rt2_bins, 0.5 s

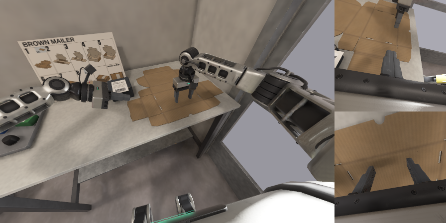R 535 -192 893, 0 0 -100, -19 98 0, 70. L 504 76 972, 17 -87 -47, -98 -20 0, 0. Base. Head -12 48. Camera 117 -16 1282, 66 -14 -74, -21 -98 0

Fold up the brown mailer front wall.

0 128 128 109 128 128 128 93 128 128 128 128 128 128 255 128 128 128 128 128
